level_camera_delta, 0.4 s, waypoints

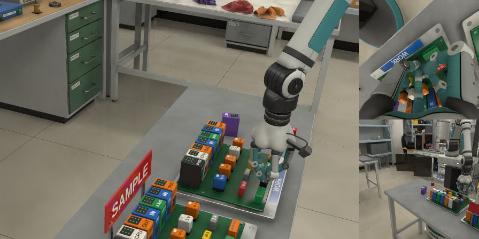R 264 628 964, 0 100 0, -95 0 32, 2, tips 0 -8 146, 26 -9 109, 6 7 147, -7 7 147, -25 -8 108. Base. Camera 685, 4 46 89, 100 -8 0

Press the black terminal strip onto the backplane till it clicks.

R507514521500500500498t500500500i500500500m499500500r503500500l500501501 B500500500
